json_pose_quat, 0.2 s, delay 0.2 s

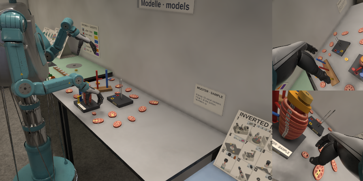R 387 -184 77, 0 0 -100, 96 26 0, 45, tips 15 18 124, 21 78 125, 4 79 125. L 401 84 337, 0 0 -100, -100 0 0, 96, tips 15 12 123, 21 -106 124, 4 -106 125. Base. Camera 206 -1490 750, 30 86 -41, 94 -33 0
{"right": {"position": [0.387, -0.184, 0.077], "rotation": [0.001, -0.606, -0.795, 0.001], "gripper": 0.045, "thumb": [0.015, 0.018, 0.124], "index": [0.021, 0.078, 0.125], "middle": [0.004, 0.079, 0.125]}, "left": {"position": [0.401, 0.084, 0.337], "rotation": [0.000, -0.707, 0.707, 0.000], "gripper": 0.096, "thumb": [0.015, 0.012, 0.123], "index": [0.021, -0.106, 0.124], "middle": [0.004, -0.106, 0.125]}, "base": [0.000, 0.000, 0.000]}

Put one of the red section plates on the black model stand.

{"right": {"position": [0.384, -0.176, 0.038], "rotation": [0.001, -0.603, -0.798, 0.001], "gripper": 0.043, "thumb": [0.016, 0.017, 0.124], "index": [0.021, 0.076, 0.125], "middle": [0.004, 0.076, 0.125]}}
